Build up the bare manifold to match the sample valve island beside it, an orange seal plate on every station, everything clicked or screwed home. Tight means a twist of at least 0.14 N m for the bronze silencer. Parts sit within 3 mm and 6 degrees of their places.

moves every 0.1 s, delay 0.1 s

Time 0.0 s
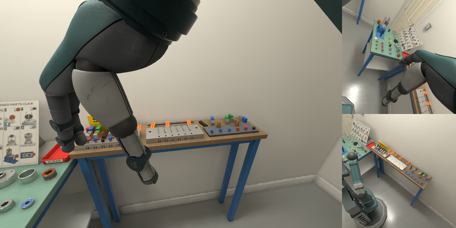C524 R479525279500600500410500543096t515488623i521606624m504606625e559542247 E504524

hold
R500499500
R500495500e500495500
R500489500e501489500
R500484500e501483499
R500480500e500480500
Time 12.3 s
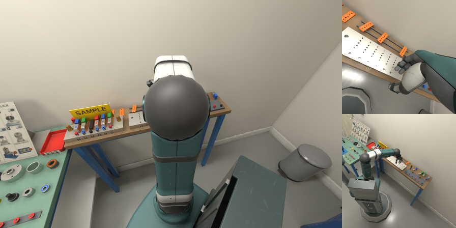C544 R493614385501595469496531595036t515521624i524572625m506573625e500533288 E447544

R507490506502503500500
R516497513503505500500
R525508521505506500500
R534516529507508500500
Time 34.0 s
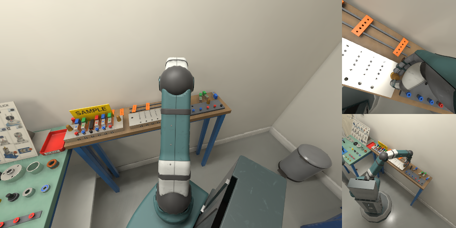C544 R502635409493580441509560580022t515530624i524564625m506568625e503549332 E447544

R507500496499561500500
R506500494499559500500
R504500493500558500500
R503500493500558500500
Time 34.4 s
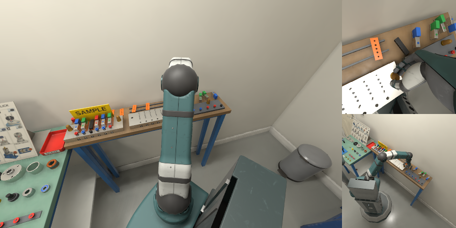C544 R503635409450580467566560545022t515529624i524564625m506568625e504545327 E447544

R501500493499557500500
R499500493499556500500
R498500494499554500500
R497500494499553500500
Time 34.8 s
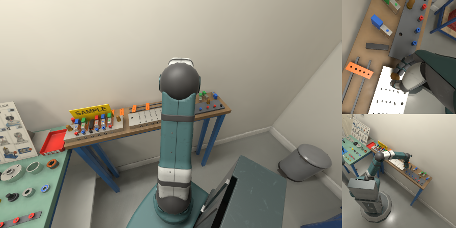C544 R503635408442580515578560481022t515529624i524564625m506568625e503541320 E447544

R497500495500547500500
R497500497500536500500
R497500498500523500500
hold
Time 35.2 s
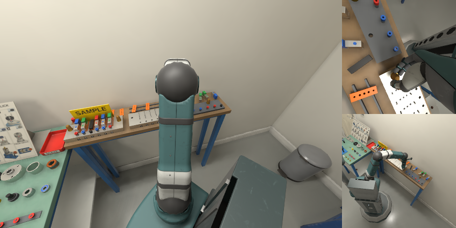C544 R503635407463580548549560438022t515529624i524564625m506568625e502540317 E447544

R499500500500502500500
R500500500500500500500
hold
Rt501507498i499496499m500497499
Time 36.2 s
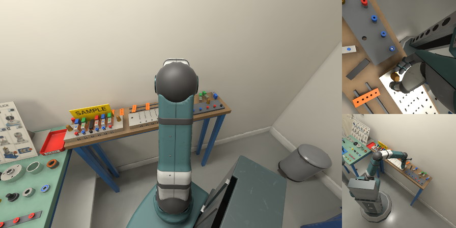C544 R503635407467580551543560433034t515523624i524570625m506574625e502540317 E447544

Ri500501500m501499500
R500499501500493500500
R501498502500480500500
R503498503500467500500
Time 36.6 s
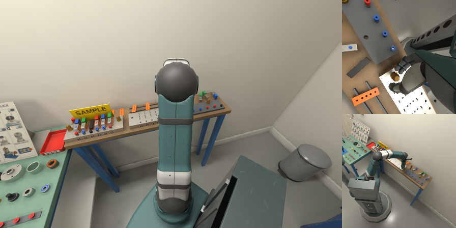C544 R503635407464580548548560436037t515521624i524573625m507573625e502540317 E447544

R504498504500456500500
R503498505500449500500
R502498506500445500500
R501499506500444500500
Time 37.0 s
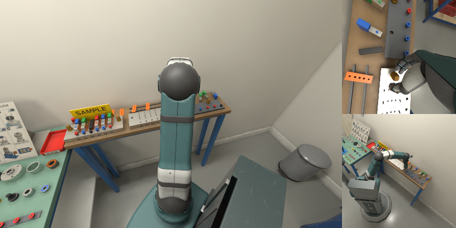C544 R503634408442580516577560479037t515521624i524573625m507573625e503541319 E447544

R499499506500444500500
R497500506500443500500
R496500506501442500500
R496500505501441500500
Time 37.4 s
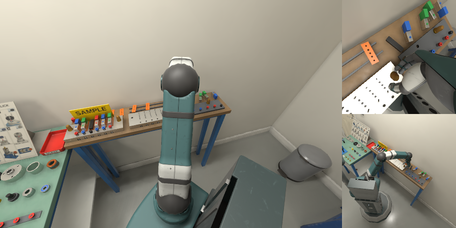C544 R503634409449580468568560542037t515521624i524573625m507573625e504545326 E447544

R495500503500440500500
R494500502500439500500
R493500501500439500500
R494500500500445500500
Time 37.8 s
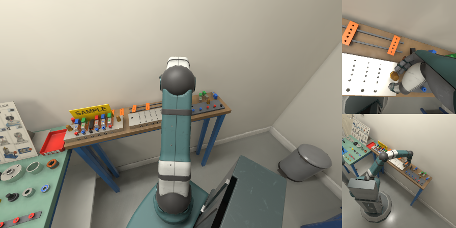C544 R502634409491580441512560579037t515521624i524573625m507573625e503548331 E447544

R496500499500457500500
R497500499500466500500
R497500498500469500500
R496500497500463500500
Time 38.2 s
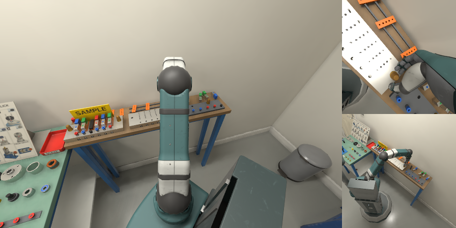C544 R502633409527580446464560571037t515521624i524573625m507573625e501549333 E447544

R496500496500451500500
R496500495500442500500
R497500494500440500500
R498500493499440500500
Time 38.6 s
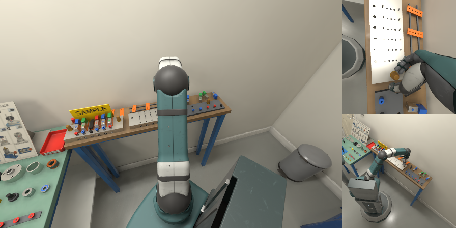C544 R502634408556580478426560530037t515521624i524573625m507573625e499548331 E447544

R500501493499441500500
R502501494500442500500
R503502494500443500500
R503502495500451500500
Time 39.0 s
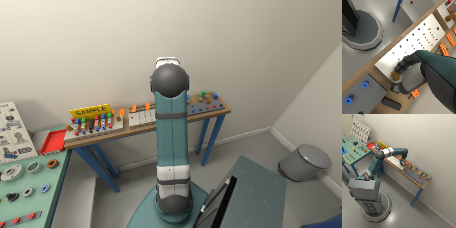C544 R502634408554580528429560464037t515521624i524573625m507573625e498544325 E447544

R503502497500462500500
R502501499500476500500
R501501499499489500500
hold
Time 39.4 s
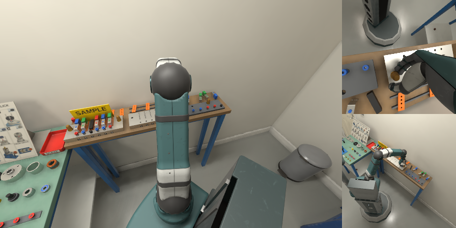C544 R502634408535580550454561435036t515521624i524573625m506570625e498542320 E447544

Rm500504500
hold
Rt500505500i500496500m500501500
hold
Ri500496500
Rt500504500i500496500
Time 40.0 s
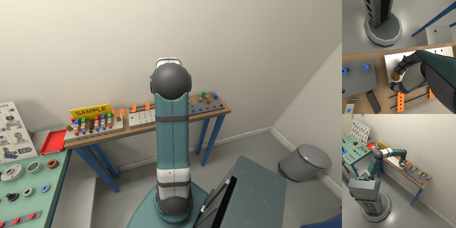C544 R502634407534580549455560434031t515524624i524570625m506570625e498542321 E447544

Rt500504500i500496500
Ri500496500
Rt500504500i500495500
Rt500504500i499500500
Rt500501499i499498499m501500500
Rt500507498i499496499m500498500
R499501501500508500500t501508498m500497500
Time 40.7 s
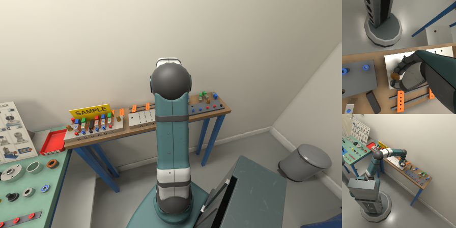C544 R502635407534580549455560434023t515529624i524566625m506569625e498542321 E447544

R498501502500521500500t501509498i499495499m500497499
R497501504501535500500t501510498i499494499m500496499
R497501505501547500500t501511497i499493498m500495499
R498501507500555500500t501513497
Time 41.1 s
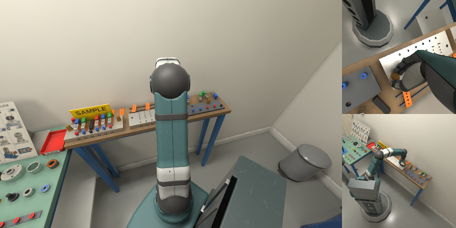C544 R502635407549580534435560454022t515530624i524565626m506569625e498543323 E447544

R499501508500559500500t502513496i499493498m500494498
R501501508501560500500t502514496i499492498
R502501508501561500500
R504501507501562500500
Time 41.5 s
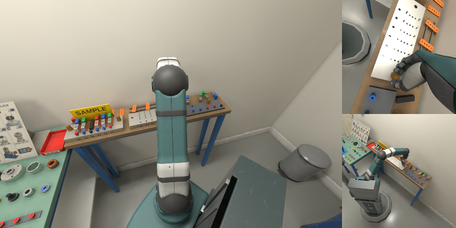C544 R501635408559580486422560517022t515530624i524564626m506569625e498547329 E447544

R505501506500562500500
R506501505500555500500
R506501503500544500500
R505501502501535500500
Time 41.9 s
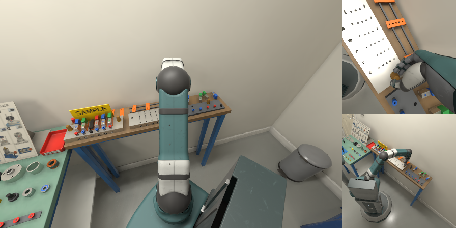C544 R502635409530580447460561569021t515530624i525564626m506569625e500549333 E447544

R505501501500532500500
R505501501500538500500
R507501500500550500500
R508500498500558500500
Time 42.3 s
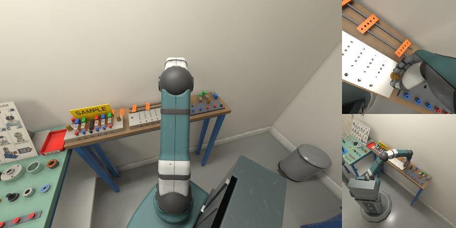C544 R502635409500580440500560580021t515530624i524564626m506568625e502549333 E447544

R508500497499561500500
R506501496499560500500
R505501495499559500500
R504500494500559500500
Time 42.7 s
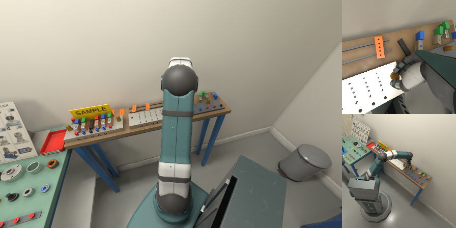C544 R503635409454580462561560552021t515530624i524564626m506568624e504546328 E447544

R503500493500558500500
R501500493499557500500t502515496
R499500493499556500500
R498501494499554500500
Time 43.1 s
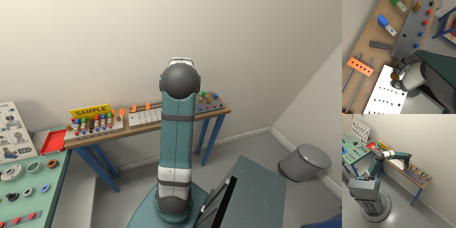C544 R503635408440580509579560489021t515530624i524564626m506568624e504542322 E447544

R497501495499553500500
R497500496499547500500
R497500497500536500500
R498500498500523500500
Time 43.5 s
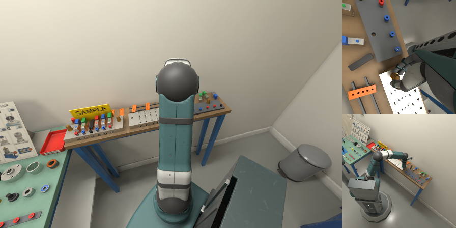C544 R503635407460580545553560440021t514530624i524564626m506568624e502540317 E447544

R499500499500511500500
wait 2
Rt502512497i499495498m500495499
Rt501504499i500498499m500498499
Rt500499500i500501500m500501500
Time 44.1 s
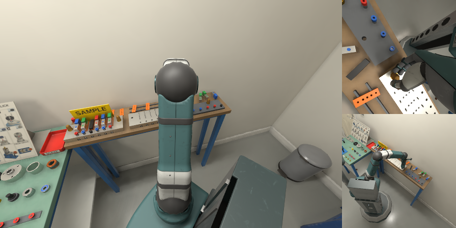C544 R503635407467580551543560433022t514529624i525564625m506568624e502540317 E447544

Rt500497500i500504500m500504500
Rt500495500i500506500m500506500
R500500500t500491500i500509500
Rt501494500m500501501
Ri499503500
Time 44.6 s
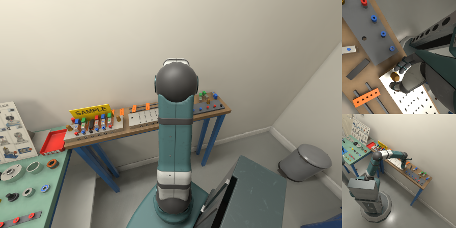C544 R503635407467580551543560433035t514522625i525571625m506574624e502540317 E447544

R500500500500498500500
R501500501500487500500
R502499502500474500500
R503498504500462500500
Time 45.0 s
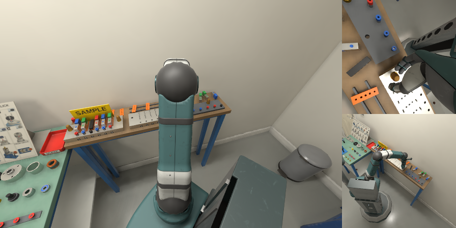C544 R503635407461580546551560439037t515521624i524573625m506573625e502540317 E447544

R503497505500454500500
R503498505500449500500
R502499506500447500500
R500499506500446500500
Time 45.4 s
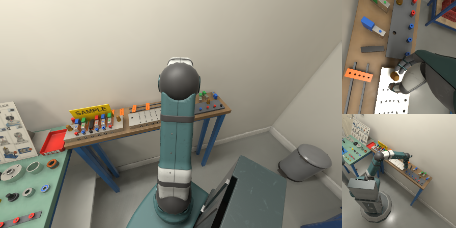C544 R503634408441580512578560484037t515521624i524573625m506573625e503541320 E447544

R498499506500446500500
R498499505501445500500
R497500505501443500500
R495500504500443500500
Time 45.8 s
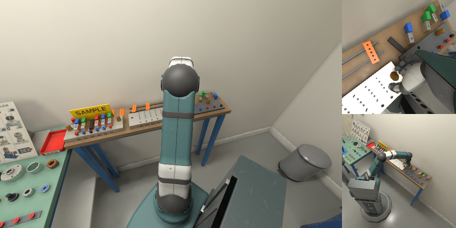C544 R503634409450580466566560545037t515521624i524573625m506573625e504545326 E447544

R494500504500442500500
R494500502500441500500
R494500500500441500500
R493500499500441500500
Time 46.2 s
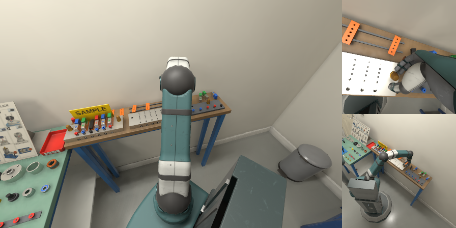C544 R502634409492580440510560579037t515521624i524573625m506573625e503548331 E447544

R494500499500440500500
R494500497500441500500
R495500495500441500500
R496500494500441500500
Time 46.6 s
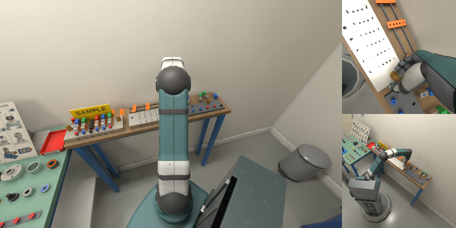C544 R502634409540580455447560560037t515521624i524573625m506573625e500549332 E447544

R498500494500441500500
R499500494500442500500
R500500494499443500500
R501501494499443500500
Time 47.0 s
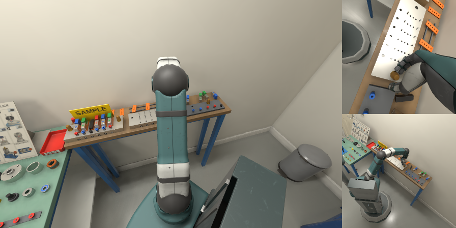C544 R502634408560580501420560499037t515521624i524573625m506573625e498546328 E447544

R502502494500444500500
R504502494500446500500
R505501495500450500500
R504502497500459500500
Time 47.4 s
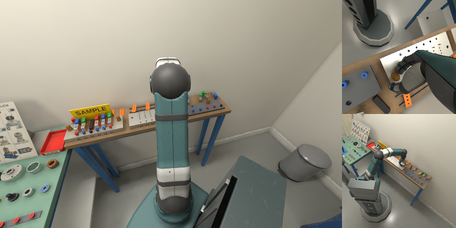C544 R502634407542580544445560443037t515521624i524573625m506573625e498542322 E447544

R503502498499470500500
R502502499499484500500
hold
hold
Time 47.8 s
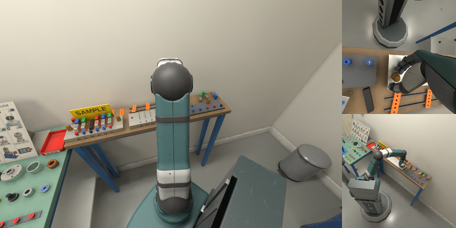C544 R502635407523580555469560426037t515521624i524573625m506572625e499541319 E447544

hold
Rt500506500i500495500m500495500
hold
Ri500495500m500495500
Rt500505500i500495500m500499500
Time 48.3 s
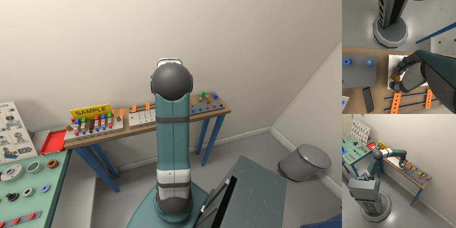C544 R502635407523580555469560426029t515525624i524569625m506570626e499541319 E447544

Rt500504500i500495500
Rt500504500i500495500m500500499
R500500500t500499500i500495500
Rt500506498i500497499m500495498
Rt502520494i499491497m500489497
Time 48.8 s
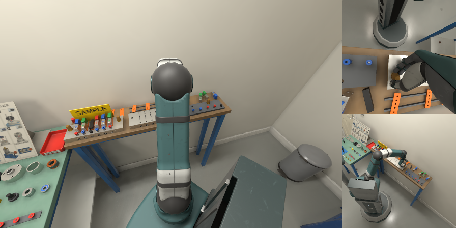C544 R502635407524580555469560426022t515529624i524563626m506569625e499541319 E447544

Rt502523492i498490496m500489496
R499500501501507500500t502525491i498489496m500487496
R498500501501520500500t502526490i498488496m500486495
R496500502501533500500t503530488i497486495m499484494
R496500504500541500500t504533485i497485494m499482493
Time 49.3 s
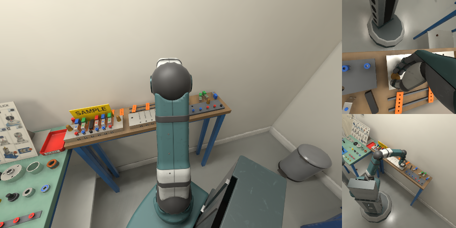C544 R502635407534580550455560433019t515530624i524560625m507569625e499541320 E447544

R495501505501546500500t506535483i497487494m498480491
R496501506502548500500t506535483m499480492
R497501507502549500500
R498501508502549500500
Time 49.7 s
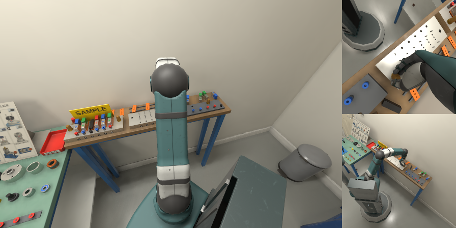C544 R502635407557580518424560474018t514531624i523559624m505570625e498544325 E447544

R499501508501549500500
R501501508501550500500
R502502508501552500500
R504501508501552500500
